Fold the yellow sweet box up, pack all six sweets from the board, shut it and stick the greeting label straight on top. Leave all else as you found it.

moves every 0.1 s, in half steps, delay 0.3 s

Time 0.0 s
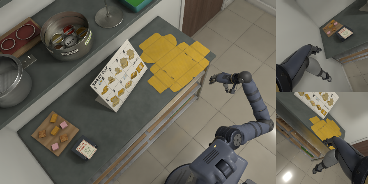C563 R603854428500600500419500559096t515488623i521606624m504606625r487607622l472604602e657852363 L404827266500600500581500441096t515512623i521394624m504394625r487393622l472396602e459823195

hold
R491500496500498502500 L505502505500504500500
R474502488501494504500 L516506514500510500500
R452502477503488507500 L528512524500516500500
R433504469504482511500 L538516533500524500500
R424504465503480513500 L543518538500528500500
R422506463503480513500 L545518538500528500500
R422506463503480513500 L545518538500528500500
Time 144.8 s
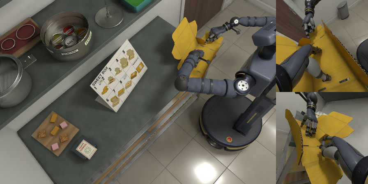C563 R616891551454585474418448476000t533578595i529610621m506540564r490538559l478538554e736861559 L585892505500600503447502415096t516509623i521395625m504394625r488394622l472396602e541816417

R587500514506486501500
R586510500506486501500
R579518482504486501500
R564522471504488501500 Lm499498500
R544524468504490501500
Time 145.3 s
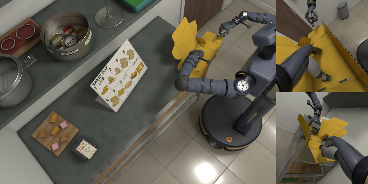C563 R640890556454585473424447462000t533578595i528610621m506540564r490538559l478538554e749859547 L585892505500600503447503415096t516509623i521395625m504394626r488394622l472396602e541816417

R513526466
R487526465500494498500e500502500
R475524464
R472520469502496500500
R471508494
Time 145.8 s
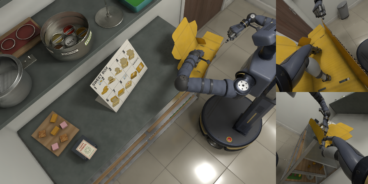C563 R649895548455585472428447455000t533578595i528610621m506540564r490538559l478538554e754863538 L585892505500600503447502415096t515509623i521395625m504394625r488394622l472396602e541816417

R469496520500496500500e475496540
R463492531500494500500
R459492530502492500500
R456492525502490500500
R455490519502490500500
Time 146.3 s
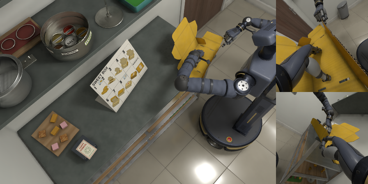C563 R642897546456585471430447452000t533578595i528610621m506540564r490538559l478538554e749863546 L585892505500600503447502415096t515509623i521395625m504393625r488394622l472396602e541816417

R452488512504488501500
R450490504504488501500
R450492495503488503500
R452494488502486502500i499502499 Lm500499501
R455496482502482500500 Lt501499500
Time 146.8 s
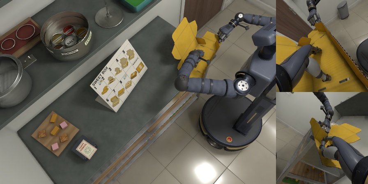C563 R630895550459586469436449443000t533578595i529608622m506540564r490538559l478538554e735866556 L585892505500600503447502415096t515509623i521395625m504393625r488394622l472396602e541816417

R456496476504480501500i500503499e441520516
R462498469503478503500
R469502465503476503500 Lm499499501
R480504459502480500500
R490506459502486500500
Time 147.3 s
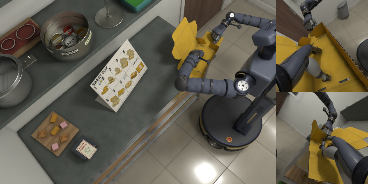C563 R618893545463586465447450432000t533578595i528609621m506540564r490538559l478538554e719873561 L585892505500600503447502415096t516509622i521395625m504393625r488394622l472396602e541816417

R499506465502490502500
R502504474502494502500
R501502486
Ri501501500
R500502502 Lt500499501
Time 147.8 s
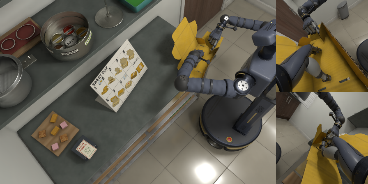C563 R615894535467586462458451424000t533578595i528610621m506540564r490538559l478538554e714876560 L585892505500600503447502415096t516509622i521395625m504393625r488394622l472396602e541816417

Ri501500500
Lt500499500
hold
hold
Ri500499501
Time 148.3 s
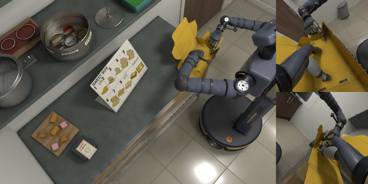C563 R615894534467586462459451424000t533578595i529611621m506540564r490538559l478538554e714876560 L585892505500600503447502415096t516509623i521395625m504394625r488394622l472396602e541816417

Lm499499500
hold
Ri501501499 Lt500499500
Ri501501499
hold
Ri500499500
Lm499500501
